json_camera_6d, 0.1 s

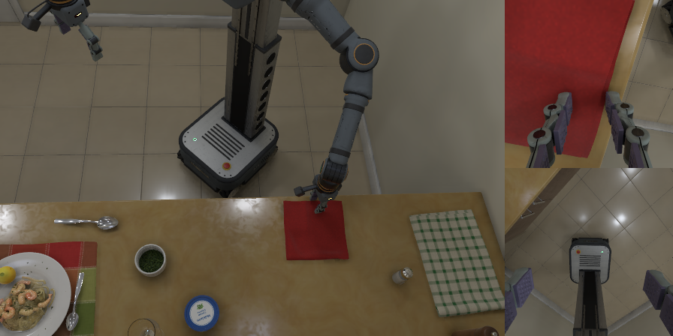R -407 -294 1005, -8 45 89, -75 -62 24, 106. L 212 115 1388, -8 47 88, -27 -86 44, 36. Camera 1295, 8 -45 -89
{"right": {"position": [-0.407, -0.294, 1.005], "rotation": [-0.660, 0.644, -0.387, -0.747, -0.619, 0.243], "gripper": 0.106}, "left": {"position": [0.212, 0.115, 1.388], "rotation": [-0.959, 0.202, -0.199, -0.271, -0.858, 0.436], "gripper": 0.036}}

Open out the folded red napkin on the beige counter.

{"right": {"position": [-0.407, -0.294, 1.005], "rotation": [-0.660, 0.643, -0.388, -0.747, -0.619, 0.243], "gripper": 0.106}, "left": {"position": [0.212, 0.116, 1.390], "rotation": [-0.992, 0.047, -0.117, -0.097, -0.876, 0.472], "gripper": 0.036}}
